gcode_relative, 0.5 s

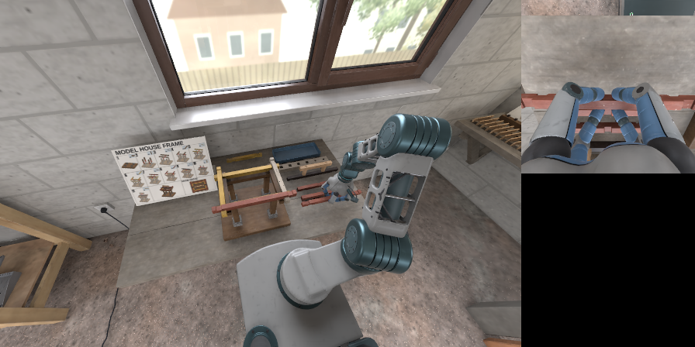R 355 -313 69, 0 0 -100, 72 70 0, 26, tips 0 -22 157, 22 0 158, 0 23 157, -22 0 158. Base. Head -14 52. Camera 14 144 822, 60 -15 -78, -25 -97 0

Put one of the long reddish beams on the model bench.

G91 G1 X1.3 Y0.1 Z-38.8 A0.0 B0.0 C0.0 S10.9
